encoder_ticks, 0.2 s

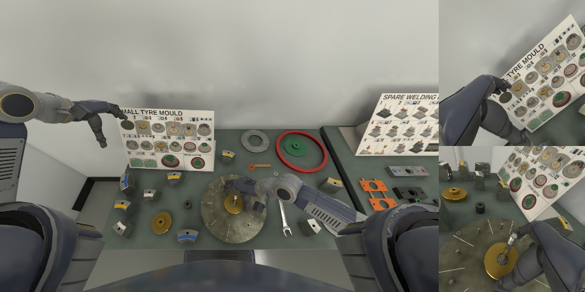R joints 87 48 -132 115 54 -42 3, 278 -63 63, -26 25 -93, 71 71 -1, 93, tips 16 -8 124, 24 98 127, 6 102 125, -10 41 66, -22 39 59. L joints 81 66 -58 114 70 -91 9, 428 343 323, 0 0 -100, -99 17 0, 96, tips 15 12 123, 21 -106 124, 4 -106 125, -13 -107 122, -28 -104 102. Torso joints 706. Base. Head 0 56. Camera 104 1 706, 56 0 -83, 0 -100 0
3035,2596,542,3360,2657,1569,2078,93,16,-8,124,24,98,127,6,102,125,-10,41,66,-22,39,59,2975,2799,1388,3343,2848,1016,2149,96,15,12,123,21,-106,124,4,-106,125,-13,-107,122,-28,-104,102,706,0,0,2048,2049,2682

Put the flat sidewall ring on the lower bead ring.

3032,2580,620,3436,2563,1462,2166,94,15,-8,124,24,102,125,7,103,126,-10,40,66,-22,39,59,2974,2801,1389,3342,2850,1014,2150,96,15,12,123,21,-106,124,4,-106,125,-13,-107,122,-28,-104,102,705,0,0,2048,2049,2682
